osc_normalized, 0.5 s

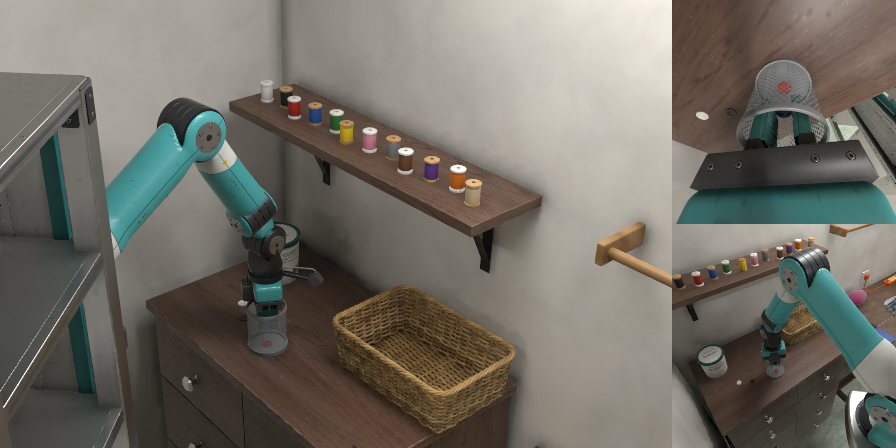R 574 -378 67, 0 0 -100, -96 -29 0, 21. Camera -990 -671 1159, 87 9 -48, 10 -100 0

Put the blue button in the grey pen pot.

[0.005, 0.002, -0.074, 0.000, 0.000, 0.000, 0.24]
